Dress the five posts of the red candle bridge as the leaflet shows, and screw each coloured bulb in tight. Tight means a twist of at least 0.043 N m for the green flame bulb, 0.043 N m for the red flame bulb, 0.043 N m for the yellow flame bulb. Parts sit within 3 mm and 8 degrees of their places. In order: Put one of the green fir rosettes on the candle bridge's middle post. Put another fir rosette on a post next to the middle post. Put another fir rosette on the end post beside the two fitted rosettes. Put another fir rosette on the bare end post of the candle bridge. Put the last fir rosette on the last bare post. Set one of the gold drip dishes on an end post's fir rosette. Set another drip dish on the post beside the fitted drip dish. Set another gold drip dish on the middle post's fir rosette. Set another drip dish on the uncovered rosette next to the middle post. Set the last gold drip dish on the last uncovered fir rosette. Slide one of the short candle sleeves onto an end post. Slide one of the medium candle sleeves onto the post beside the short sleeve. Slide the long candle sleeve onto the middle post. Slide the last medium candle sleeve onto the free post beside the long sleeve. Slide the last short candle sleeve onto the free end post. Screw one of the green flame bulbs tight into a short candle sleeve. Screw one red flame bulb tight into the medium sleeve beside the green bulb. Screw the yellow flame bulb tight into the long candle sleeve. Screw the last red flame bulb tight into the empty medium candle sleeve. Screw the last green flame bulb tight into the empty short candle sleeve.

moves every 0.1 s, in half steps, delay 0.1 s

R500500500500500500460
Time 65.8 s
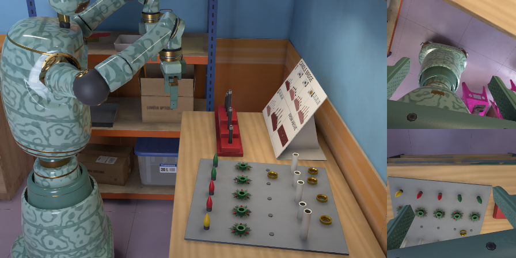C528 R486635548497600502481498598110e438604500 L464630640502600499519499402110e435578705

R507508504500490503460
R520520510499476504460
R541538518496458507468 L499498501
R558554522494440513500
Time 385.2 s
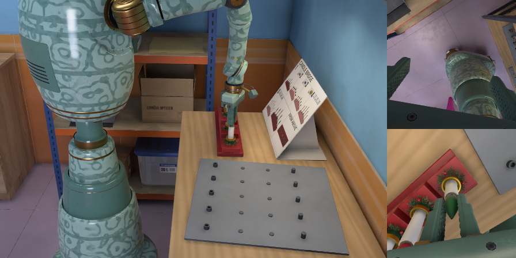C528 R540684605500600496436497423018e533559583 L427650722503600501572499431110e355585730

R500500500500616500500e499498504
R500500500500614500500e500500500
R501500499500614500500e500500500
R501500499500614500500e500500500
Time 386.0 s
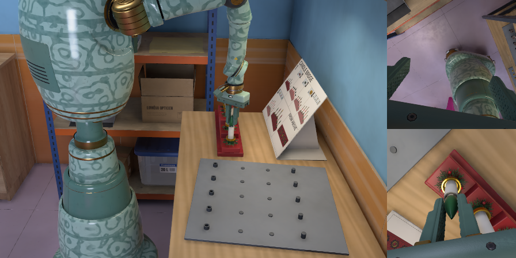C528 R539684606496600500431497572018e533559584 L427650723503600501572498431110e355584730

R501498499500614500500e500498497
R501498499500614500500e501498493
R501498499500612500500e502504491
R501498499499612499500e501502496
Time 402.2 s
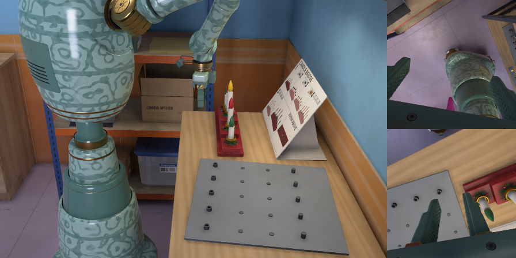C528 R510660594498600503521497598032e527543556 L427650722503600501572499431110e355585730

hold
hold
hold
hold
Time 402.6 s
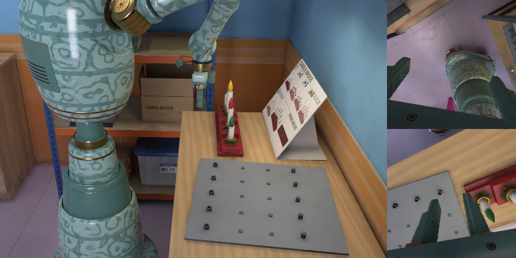C528 R510660594498600503521498598032e527543556 L427650722503600501572499431110e355585730

hold
hold
hold
hold
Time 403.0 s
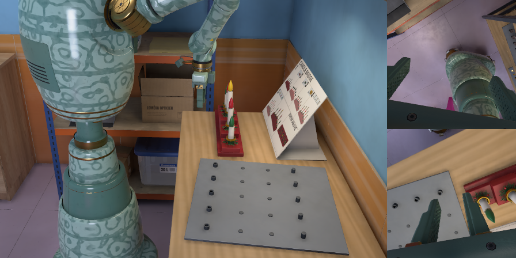C528 R510660594498600503521498598032e527543556 L427650722503600501572499431110e355585730

done
